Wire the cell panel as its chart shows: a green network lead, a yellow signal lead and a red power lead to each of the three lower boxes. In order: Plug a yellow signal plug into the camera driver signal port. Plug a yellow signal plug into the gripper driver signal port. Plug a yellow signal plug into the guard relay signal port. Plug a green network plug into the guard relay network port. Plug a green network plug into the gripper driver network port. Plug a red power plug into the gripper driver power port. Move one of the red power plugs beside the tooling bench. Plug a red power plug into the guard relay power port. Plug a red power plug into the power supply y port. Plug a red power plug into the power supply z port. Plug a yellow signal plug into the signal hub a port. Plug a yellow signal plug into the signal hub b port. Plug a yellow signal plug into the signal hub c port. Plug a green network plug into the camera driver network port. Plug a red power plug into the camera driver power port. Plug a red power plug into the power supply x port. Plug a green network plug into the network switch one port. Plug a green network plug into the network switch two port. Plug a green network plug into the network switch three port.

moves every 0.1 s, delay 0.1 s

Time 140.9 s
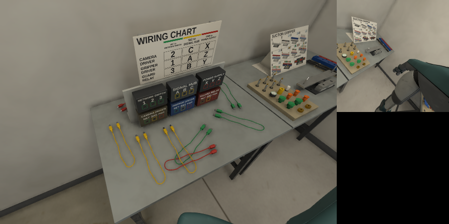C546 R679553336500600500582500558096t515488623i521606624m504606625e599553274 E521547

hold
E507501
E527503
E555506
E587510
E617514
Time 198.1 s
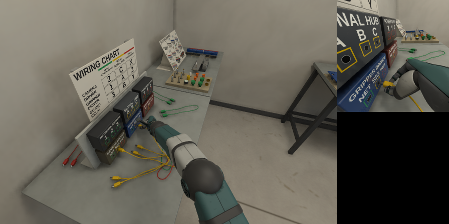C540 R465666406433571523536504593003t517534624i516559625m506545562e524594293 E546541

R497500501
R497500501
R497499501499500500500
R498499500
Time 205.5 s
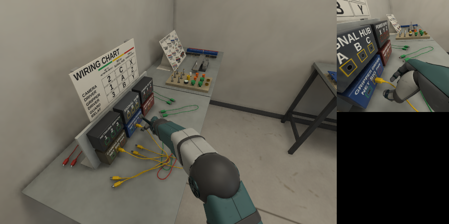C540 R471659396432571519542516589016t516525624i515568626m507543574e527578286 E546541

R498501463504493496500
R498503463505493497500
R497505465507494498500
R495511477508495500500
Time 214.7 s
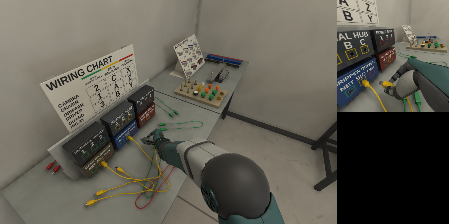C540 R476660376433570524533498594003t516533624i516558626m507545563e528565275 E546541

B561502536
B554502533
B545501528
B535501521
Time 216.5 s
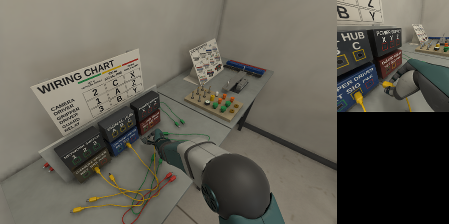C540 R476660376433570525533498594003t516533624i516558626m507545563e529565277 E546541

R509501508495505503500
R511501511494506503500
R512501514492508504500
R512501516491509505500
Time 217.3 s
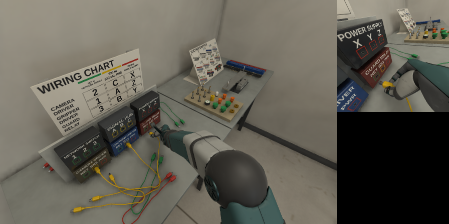C540 R484661387430567525551522583003t516533624i516558625m507545563e532568282 E546541

R513504519491510505500t502523491i505476489
R513505520492510505500t502519493i504480491
R510506521493509504500t502523491i504476489
R506507520494507503500t503527489i505473487
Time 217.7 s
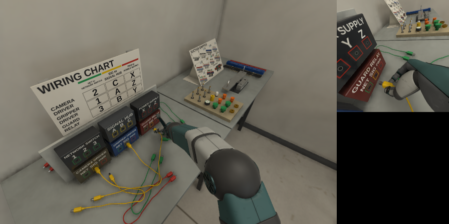C540 R489663395429565527560535572003t516533624i518558625m507545563e533574286 E546541

R499507518t503531487i504470484
R493506516499501501500t504534484i506467482
R492505511t505537481i508464479
R494503507
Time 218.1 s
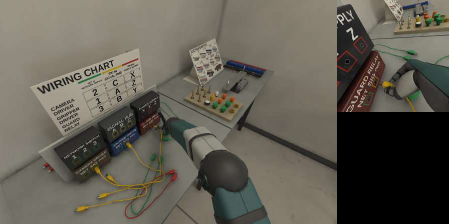C540 R488666403429564527562540567003t516533624i516558625m507545563e532582291 E546541

R497501503t504534483i507467481
R499500501501500500500t503527488i506472486m500501499
Rt502520493i504479491m500501498
Rt501517495i503482493m500501499
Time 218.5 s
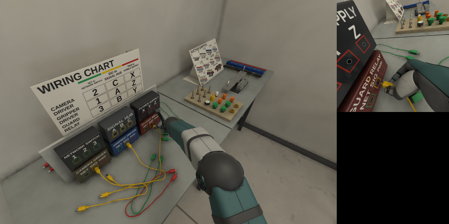C540 R486667404428564527562540568003t516534624i516558625m507545562e532585292 E546541

R500499500
R499499501502498499500t502518494m500500501
R498498502504496498500
R498499501
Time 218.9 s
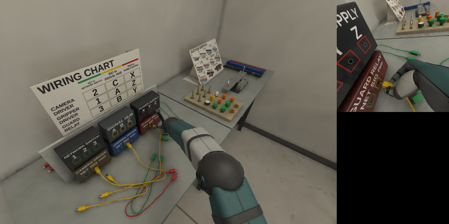C540 R486666404428564527561538570004t516533625i516558625m507546562e532585292 E546541

R498499501502499500500
R498500502
R499500502500500500500
R499500502
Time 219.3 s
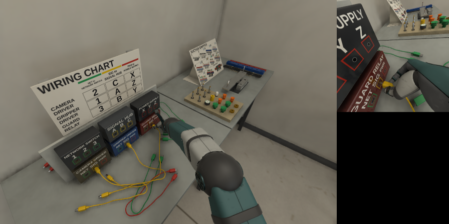C540 R485666405428564528560536572004t516533625i516558625m507546562e531585292 E546541

R498500502t502520493i504480492
R497501503t503524491i505477490
R496500503499501501500t504527489i505473487
R495499502498501501500t505531486i505470484
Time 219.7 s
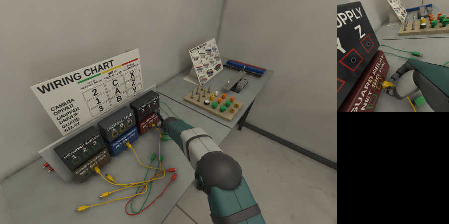C540 R485666406428564527560537571004t515533624i516558625m507546562e531586293 E546541

R495499502497502501500t507534484i507467482
R495500503497502502500t508536481i508464478
R495500503498502502500
R495499504498502502500
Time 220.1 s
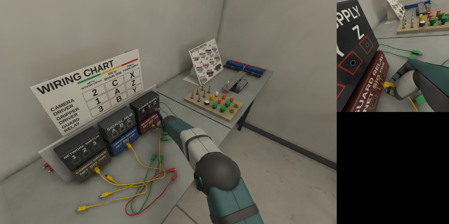C540 R484667406428564527561541568003t513535624i516558625m507546562e530587293 E546541

R494498504497502501500i508464479
R493498504497502501500
R499501500500500500500t508536482
hold
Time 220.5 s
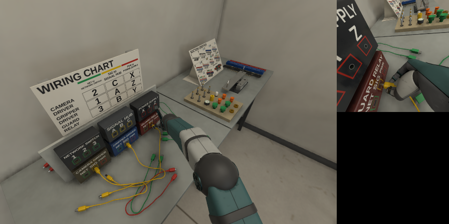C540 R484667406428564526563544564002t512535623i516559625m507546562e530589294 E546541

hold
hold
R500499501
hold
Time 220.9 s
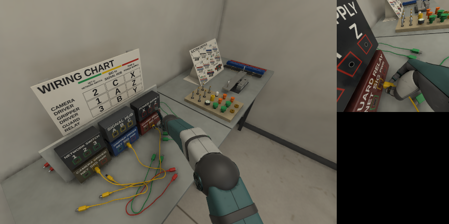C540 R485667406428564526563543565003t513535624i516558625m507546562e531588293 E546541

R500499500
hold
Rt505533484i507467482
R500497500496499498500t504526489i505473487m500500498
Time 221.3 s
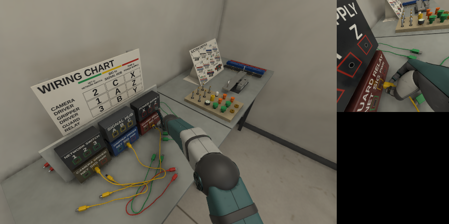C540 R485667406428564527563543565003t513535624i516558625m507546562e531588293 E546541

R501495501492497495500t503519493i504480492
Rm500500499
R500498499498499499500t503523491i502476489m500500501
R498498498t504526489i501473486
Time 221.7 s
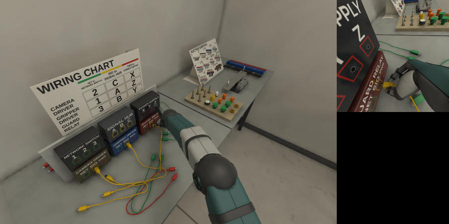C540 R486666406431569520563545563003t513535624i521558626m507546561e531591294 E546541

R499499499t505531486i502468483
R500500500i503468483
Rt509531486m500499501
hold
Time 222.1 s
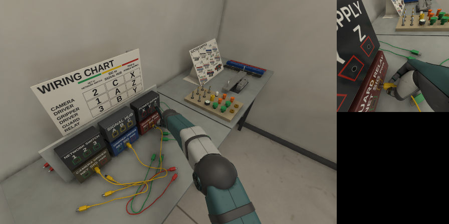C540 R485666406431569520563545563002t510535623i516558625m507546562e531591294 E546541

hold
hold
Rt508526489i504475488
Rt508518494i503482493m499501499
Rt507517494i502483493
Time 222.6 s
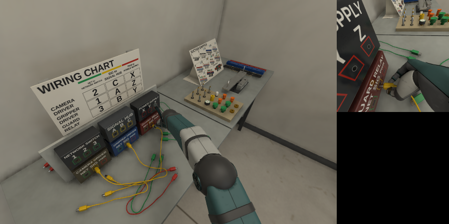C540 R485666406431569520563545563002t511534623i517558625m507545562e531591295 E546541

Rt507517494
Rm500500501
hold
hold
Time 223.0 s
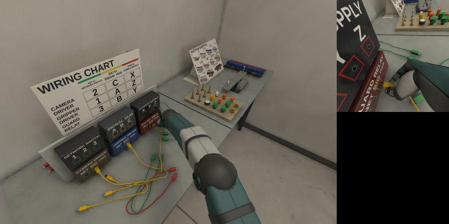C540 R485666406431569520563545563004t514534624i516559625m506546562e531591294 E546541

R500499499
Rt502518494
R501500498
R502500497
